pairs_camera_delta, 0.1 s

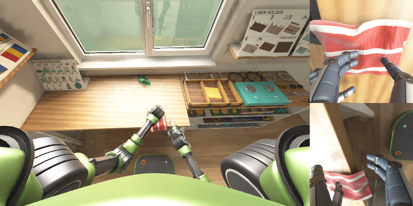R 131 233 894, -15 20 97, -5 98 -21, 101, tips 0 -97 132, 12 21 147, -12 21 147. L 34 126 925, 7 53 85, 0 -85 53, 55, tips 0 57 146, 12 -15 146, -12 -15 147. Base. Head 0 58. Camera 1651, 0 -53 -85

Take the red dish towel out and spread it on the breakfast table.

R: position x=+0 y=+0 z=+0 grip=-1 thumb thumb_x=+0 thumb_y=+0 thumb_z=+0 index index_x=+0 index_y=+1 index_z=+0 middle middle_x=+0 middle_y=+0 middle_z=+0 | L: position x=-1 y=+0 z=+2 rotation rx=+0.1 ry=+0.0 rz=+0.0 thumb thumb_x=+0 thumb_y=+0 thumb_z=+0 index index_x=+0 index_y=+1 index_z=+0 middle middle_x=+0 middle_y=+0 middle_z=+0 | base forward=+0 left=+0 turn_left=+0.0
